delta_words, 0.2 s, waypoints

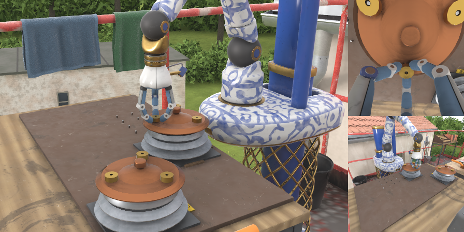R -49 428 1102, 0 100 1, 9 1 -100, 20, tips 0 -17 146, 17 6 146, -16 11 146. Base. Camera 1361, 0 36 93, 100 0 0

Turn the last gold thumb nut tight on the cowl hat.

R left 2 up 1 tipnear 1 cw 29 close 15t500510496i482496491m515488491 B500500500
